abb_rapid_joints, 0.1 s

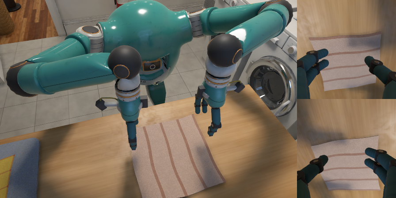R joints 121 65 -60 101 -79 107 76, 506 -160 131, 14 -2 -99, -98 17 -14, 71, tips 0 -45 146, 12 43 147, -12 43 147. L joints 142 53 -88 89 -67 90 57, 527 62 136, 12 -1 -99, 98 -15 12, 70, tips 0 44 146, 12 -43 147, -12 -43 147. Torso joints 383. Camera 809 -200 647, -61 18 -77, 27 96 0
T_ROB_R: MoveAbsJ [121.3,65.1,-59.7,101.5,-79.2,106.6,75.9], vmax, fine, tool0;
T_ROB_R: g_MoveTo 70.8;
T_ROB_R: Set_thumb [0.0,-44.7,145.8];
T_ROB_R: Set_index [11.5,43.2,146.8];
T_ROB_R: Set_middle [-11.5,43.2,146.8];
T_ROB_L: MoveAbsJ [142.4,53.0,-88.2,89.0,-67.3,89.9,57.1], vmax, fine, tool0;
T_ROB_L: g_MoveTo 69.6;
T_ROB_L: Set_thumb [0.0,44.2,145.9];
T_ROB_L: Set_index [11.5,-42.6,146.7];
T_ROB_L: Set_middle [-11.5,-42.6,146.6];
Set_torso [382.6];

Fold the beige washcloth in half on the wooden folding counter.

T_ROB_R: MoveAbsJ [123.8,63.0,-62.9,97.9,-78.9,104.6,69.4], vmax, fine, tool0;
T_ROB_R: g_MoveTo 71.0;
T_ROB_R: Set_thumb [0.0,-44.5,145.8];
T_ROB_R: Set_index [11.5,43.5,146.8];
T_ROB_R: Set_middle [-11.5,43.5,146.8];
T_ROB_L: MoveAbsJ [143.2,52.9,-89.1,89.6,-67.4,89.6,63.0], vmax, fine, tool0;
T_ROB_L: g_MoveTo 70.1;
T_ROB_L: Set_thumb [0.0,44.5,145.9];
T_ROB_L: Set_index [11.5,-43.0,146.7];
T_ROB_L: Set_middle [-11.5,-43.0,146.7];
